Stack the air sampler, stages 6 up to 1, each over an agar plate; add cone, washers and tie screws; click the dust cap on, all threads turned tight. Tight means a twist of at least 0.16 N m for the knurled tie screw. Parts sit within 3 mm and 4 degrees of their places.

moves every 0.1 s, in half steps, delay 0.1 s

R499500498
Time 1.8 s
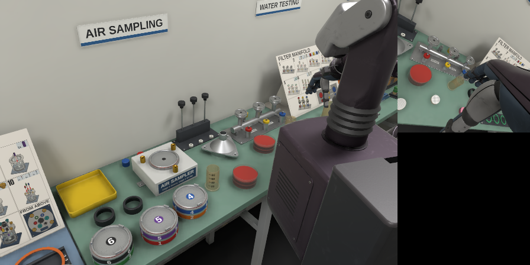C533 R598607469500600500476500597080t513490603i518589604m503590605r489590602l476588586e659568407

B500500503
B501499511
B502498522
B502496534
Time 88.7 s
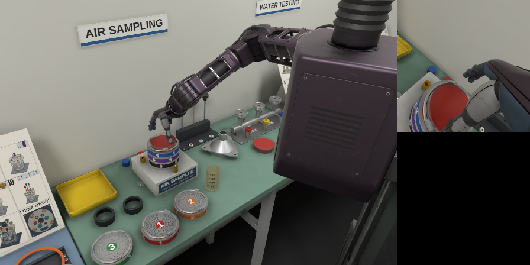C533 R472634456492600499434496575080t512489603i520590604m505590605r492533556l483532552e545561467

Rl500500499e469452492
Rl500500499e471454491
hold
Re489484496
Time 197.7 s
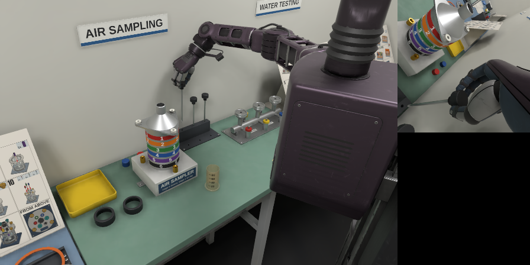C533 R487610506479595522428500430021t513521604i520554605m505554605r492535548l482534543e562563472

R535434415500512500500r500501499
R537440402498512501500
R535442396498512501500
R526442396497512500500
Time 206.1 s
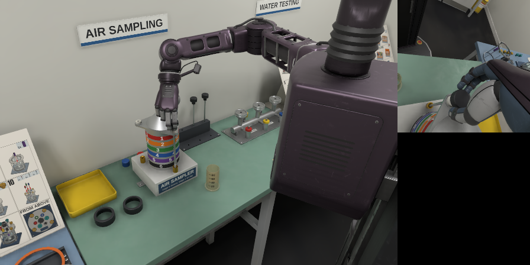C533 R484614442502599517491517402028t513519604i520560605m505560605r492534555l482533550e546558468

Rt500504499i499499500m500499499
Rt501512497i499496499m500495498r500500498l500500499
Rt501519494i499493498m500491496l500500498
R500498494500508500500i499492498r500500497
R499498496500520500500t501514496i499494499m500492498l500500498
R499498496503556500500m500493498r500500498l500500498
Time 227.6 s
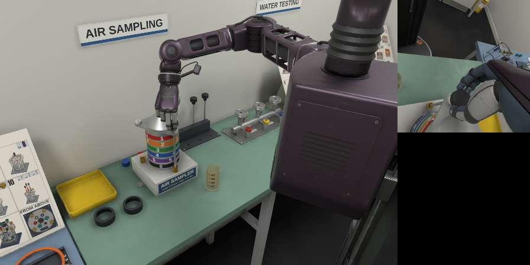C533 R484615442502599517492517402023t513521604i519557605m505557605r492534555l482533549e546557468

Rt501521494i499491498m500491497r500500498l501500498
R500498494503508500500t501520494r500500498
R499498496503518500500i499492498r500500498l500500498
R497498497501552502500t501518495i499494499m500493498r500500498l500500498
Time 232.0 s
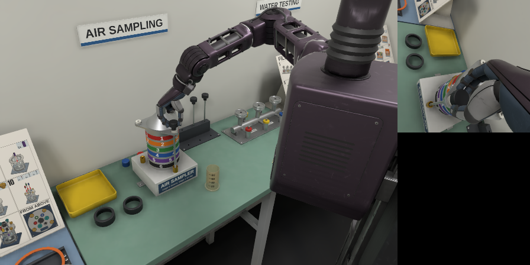C533 R484615442517598495406518530022t513522604i520557605m506557605r492535548l482535543e556551470

R500500500500514500500t500497500i500504500m500503500r500499501
R500500497500484500500t501497500i500505500m500504500
R500500494499440498500i500503500
R500500494500402497500t500498500i500501500m500502500r500500501l501500501
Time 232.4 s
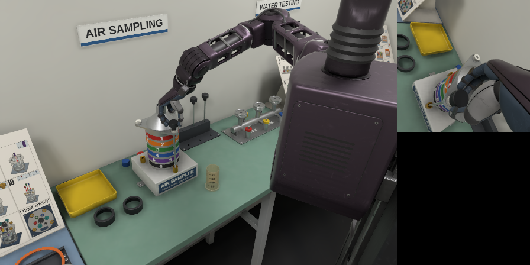C533 R484615443516598494408518535030t513518605i520561605m506560605r492534548l482534543e555552470

R500498494500380500500r500499502l501499502
R500498494500378500500m500501500r500500505l500499504
R500498494500378500500i500501500r500500504
R500500494500376500500r500499503
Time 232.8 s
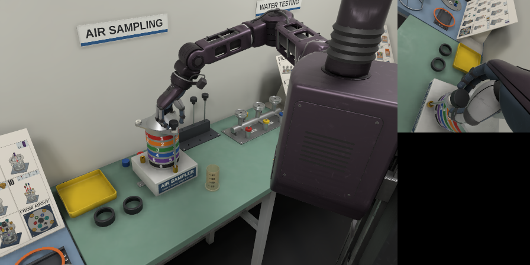C533 R484615442517598507410519460032t513517605i520561605m506562605r492534552l482533546e558553471

R503500495498374501500r500500502l500500501e462516493
R503500495498368501500t500502500i500499500m500499500r500500502l501500503
R503498495498392501500t500506500i500496500m500495500
R503498495500430500500
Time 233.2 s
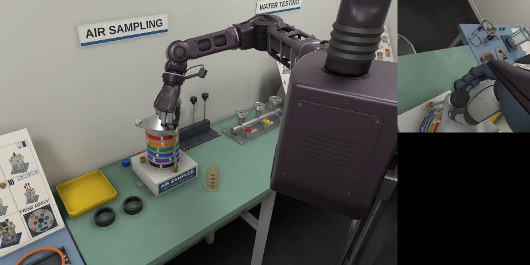C533 R484615442506598517470518406031t513517605i520562605m506561605r492534555l482533549e551556470

R502498496500466500500i500496500m500496500
Rt500503499i500499500m499499499
Rt500511497i499497499m499496498r500500498l500500498
Rt501519494i499494498m499493497
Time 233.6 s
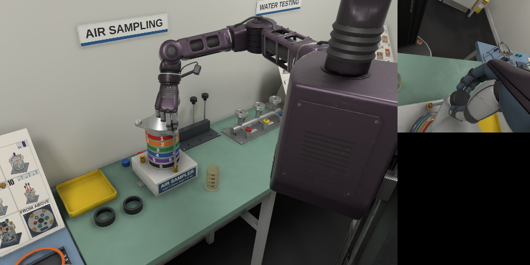C533 R484615442502599517492517402025t514520605i520558605m505558605r492534555l482533550e546557468

Rt501520494i499493498m500492497r500500497
R499498496502502499500t501520494i499492498m500491497l501500498
R499498496503510500500t500520494r500500498
R499498496501528502500r500500498l501500498
R497498497501570502500t500519494r500500498l500500498
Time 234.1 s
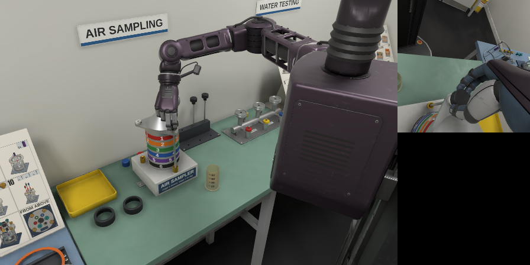C533 R484615442503598518490518402021t514522604i520556604m505556604r492534552l483533547e546557468

R496500498501606502500t500518495i499494499m500493498r500500498l500500498e547480512
R494498500501624502500t500516495i499495499r500500498l500500498
R496498501500628500500t500515496i500496499m500494498
R496500501498624501500t500513496m500494498r499501498l500501499
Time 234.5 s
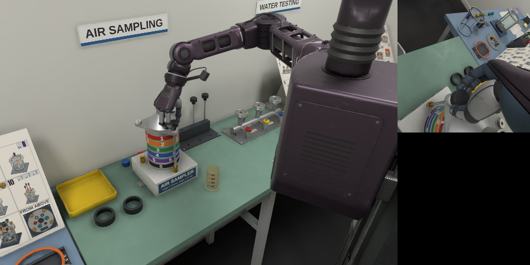C533 R484615442512598514436519426022t513522604i520556605m505557605r492533550l483533545e554554470

R497500503498622501500t499511497i500497499m500495499l500501499
R497500503500622500500
R498500504500622500500t500510498m500495499
R498498504501600502500t500504499i500498500m500498499
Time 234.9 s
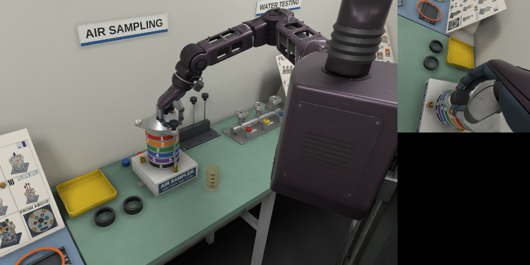C533 R484615442518598501402518496022t513522604i520557605m505557605r491534548l482534544e558552471

R500498503501564502500t500499500i500501500m500500499
R500498500500524500500t500498500i500503500m500503500
R499500498500494500500t500497500i500504500m500504500
R499500496500452500500
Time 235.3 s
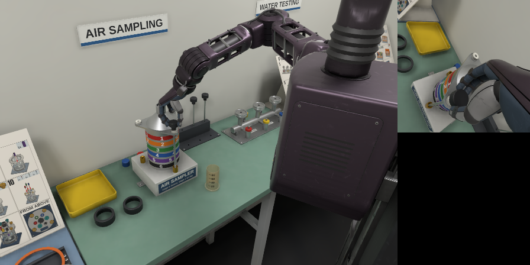C533 R484615443516598493411517542026t513519605i520558605m506558605r491534548l482534544e555552470

R499500493499412498500i500501500
R500498494499386498500t500498500r500500502l500500501e518496503
R500498494500380500500t500499500i500501500m500501500r500500503l500500503
R500498494501380502500l500499502
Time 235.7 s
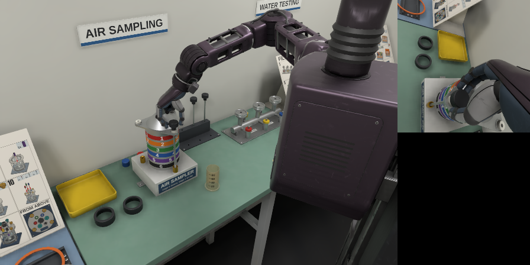C533 R484615442519598501402519495031t513517605i521560605m506561605r491534548l482534544e558552471

R502500493501378502500r500500505l500499504
R503500495500372500500
R503500495499370498500i499501500l501500503
R503498495497382500500t500505500i499496500m500496500r500500502l501500502e449510486
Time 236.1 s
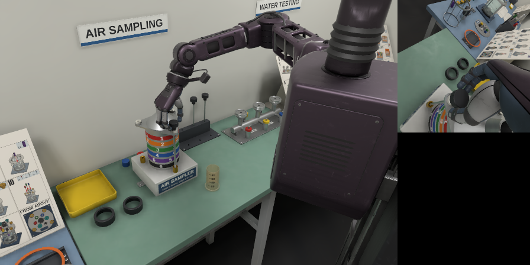C533 R484615442512598514436519425032t513517605i521561605m506562605r492534553l482533548e554555470

R503498495498418501500
R502498496501456502500t500505500m500496500
Rt500501499i500501500m499500500
R500500497500496500500t500507498i500499500m500498499r500500499l500500499
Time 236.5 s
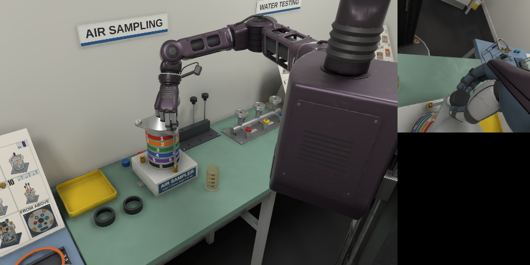C533 R484615442502598517489517402025t513520605i520558605m506558605r492534555l482533550e546556468

R500500497t501515496i500495499m500495498r500500498l500500498
Rt501520494i499492498m500492497
Rr500500498l501500498
R500498494502508499500t501520494i499492498m499492498r500500498l501500498
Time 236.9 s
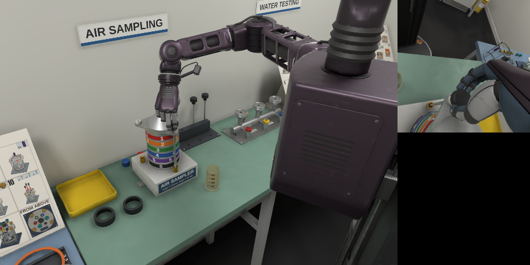C533 R484615442502599517491517402022t513522604i520557605m505557604r492534554l482533548e546557468

R500498494502520499500r500500498
R499498496501556502500r500500498l500500498
R496498498501596502500t502519494r500500498l500500498
R496498498501622502500t502518495i499494499m500494498r500500498e553480512
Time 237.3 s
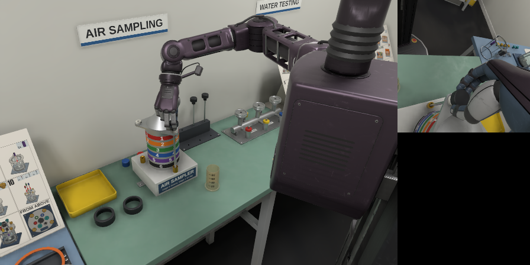C533 R484615442505598517476518405021t513522604i520556605m505556604r492534551l483533546e548556469

R497500500500628500500t502515496i499495499r500500498l500501498
R497500500500624500500t501514496m500495498r500501498
R496500501500622500500t501512497i499495499
R497500503501622502500i499496499m500496499l500501499
